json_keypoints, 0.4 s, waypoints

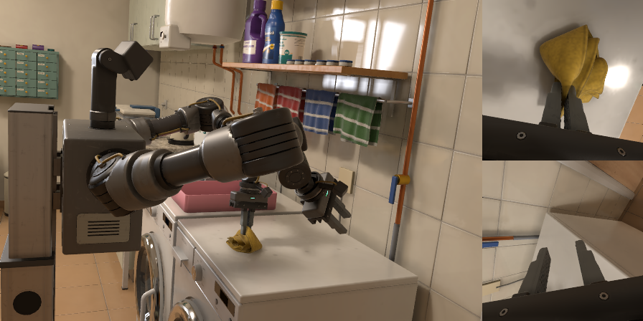R 583 -323 1048, 76 8 -64, -50 -56 -66, 35. L 494 57 895, -7 -14 -99, -100 -2 7, 6. Base. Camera -50 -1242 1375, 36 92 -18, 93 -35 8
{"right": {"points": [491.4, -332.8, 1125.7, 596.6, -308.1, 1066.6, 568.9, -338.7, 1030.2]}, "left": {"points": [502.2, 74.1, 1013.3, 481.0, 56.8, 895.7, 507.0, 57.4, 893.9]}, "base": [0.0, 0.0, 0.000]}

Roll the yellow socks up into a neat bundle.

{"right": {"points": [491.3, -332.8, 1125.8, 596.5, -308.1, 1066.7, 568.8, -338.7, 1030.3]}, "left": {"points": [499.2, 58.6, 1035.2, 483.8, 43.7, 916.4, 509.2, 45.3, 915.7]}}
